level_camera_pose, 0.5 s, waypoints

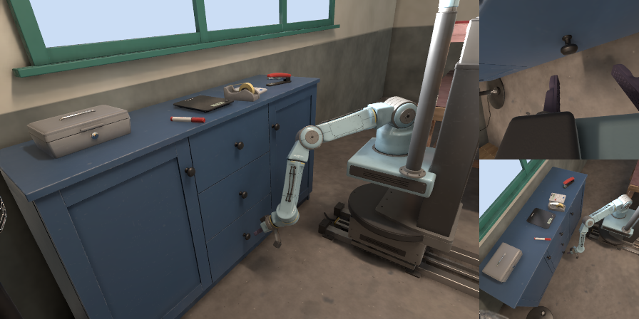R 14 861 1004, -68 69 23, 61 37 70, 72. Base. Camera 1001, -3 44 90, 100 8 0
R504715501432569523561537570072 B500500500

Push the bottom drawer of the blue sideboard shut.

R513708496433571523562536570072
